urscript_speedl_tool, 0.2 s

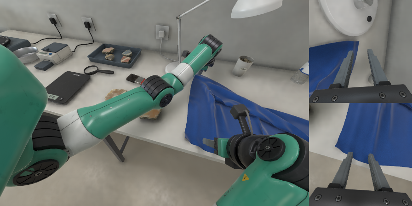R 191 384 157, 4 88 48, 100 0 -8, 38. L 245 380 555, 25 76 60, 20 -65 74, 34. Base. Head 80 50. Camera 559, 0 77 64, 100 0 0

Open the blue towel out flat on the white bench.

speedl(in_tool([0.028, -0.002, -0.044, 0.02, 0.00, -0.04]), a=5) # right
rq_move(134) # right
speedl(in_tool([-0.007, 0.003, -0.051, 0.02, -0.01, 0.84]), a=5) # left
rq_move(146) # left
set_base([0.000, 0.000, 0.00])
set_head([0.00, 0.00])
